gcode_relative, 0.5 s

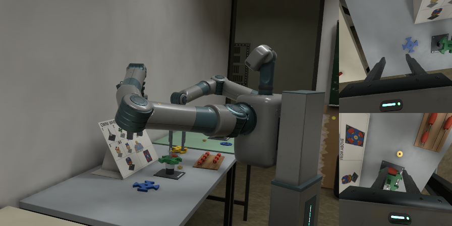R 504 56 128, 0 0 -100, -85 -52 0, 52. L 400 444 263, 0 0 -100, 34 -94 0, 75. Base. Camera -627 1360 540, 67 -73 -13, -73 -68 4

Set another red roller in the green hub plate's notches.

T1 G91 G1 X-5.1 Y-47.0 Z-6.6 A0.3 B-0.1 C20.1 S52.0
